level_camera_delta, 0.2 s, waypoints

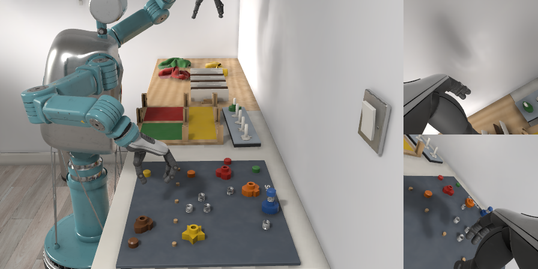R -121 530 912, 2 100 1, 97 -2 24, 42, tips 15 18 124, 21 75 125, 4 76 125. L 24 238 1756, 0 100 0, -97 0 -25, 96, tips 15 12 123, 21 -106 124, 4 -106 125. Base. Camera 652, 0 41 91, 100 0 0

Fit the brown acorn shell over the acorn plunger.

R485506475499502501499t500500500i500501500m500499500 L500500500 B500500500
